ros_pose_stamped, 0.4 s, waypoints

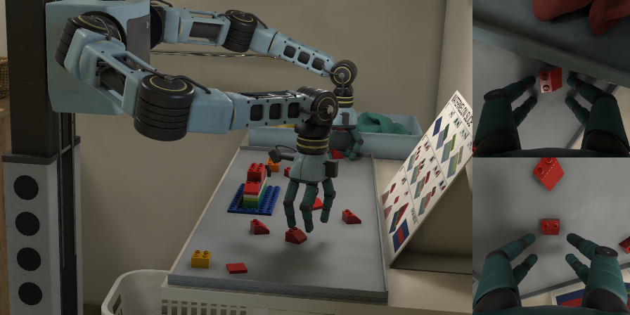R 511 -235 58, 0 0 -100, 42 91 0, 45, tips 19 -31 131, 19 31 131, -19 31 131, -19 -31 131. L 565 412 23, 0 0 -100, 96 29 0, 45, tips 19 31 131, 19 -31 131, -19 -31 131, -19 31 131. Base. Camera 552 -1675 559, -12 96 -26, 99 13 3
right_pose: {position: {x: 0.5115, y: -0.2347, z: 0.0584}, orientation: {x: 0.216, y: 0.976, z: -0.001, w: 0.000}}
right_gripper: {position: 0.0455}
right_thumb: {thumb_x: 0.0188, thumb_y: -0.0310, thumb_z: 0.1310}
right_index: {index_x: 0.0186, index_y: 0.0307, index_z: 0.1313}
right_middle: {middle_x: -0.0186, middle_y: 0.0313, middle_z: 0.1312}
right_ring: {ring_x: -0.0186, ring_y: -0.0307, ring_z: 0.1312}
left_pose: {position: {x: 0.5654, y: 0.4118, z: 0.0235}, orientation: {x: 0.595, y: 0.804, z: -0.001, w: 0.001}}
left_gripper: {position: 0.0455}
left_thumb: {thumb_x: 0.0187, thumb_y: 0.0308, thumb_z: 0.1311}
left_index: {index_x: 0.0186, index_y: -0.0308, index_z: 0.1310}
left_middle: {middle_x: -0.0186, middle_y: -0.0307, middle_z: 0.1309}
left_ring: {ring_x: -0.0186, ring_y: 0.0309, ring_z: 0.1311}
base: {forward: 0.0000, left: 0.0000, turn_left: 0.000}

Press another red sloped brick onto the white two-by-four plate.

right_pose: {position: {x: 0.5114, y: -0.2348, z: 0.0584}, orientation: {x: 0.216, y: 0.976, z: -0.001, w: 0.000}}
right_gripper: {position: 0.0458}
right_thumb: {thumb_x: 0.0188, thumb_y: -0.0308, thumb_z: 0.1314}
right_index: {index_x: 0.0186, index_y: 0.0310, index_z: 0.1314}
right_middle: {middle_x: -0.0186, middle_y: 0.0312, middle_z: 0.1316}
right_ring: {ring_x: -0.0186, ring_y: -0.0310, ring_z: 0.1313}
left_pose: {position: {x: 0.5653, y: 0.4121, z: 0.0218}, orientation: {x: 0.595, y: 0.804, z: 0.000, w: 0.001}}
left_gripper: {position: 0.0361}
left_thumb: {thumb_x: 0.0187, thumb_y: 0.0279, thumb_z: 0.1310}
left_index: {index_x: 0.0186, index_y: -0.0269, index_z: 0.1310}
left_middle: {middle_x: -0.0186, middle_y: -0.0267, middle_z: 0.1309}
left_ring: {ring_x: -0.0186, ring_y: 0.0269, ring_z: 0.1311}
base: {forward: -0.0001, left: 0.0000, turn_left: 0.000}
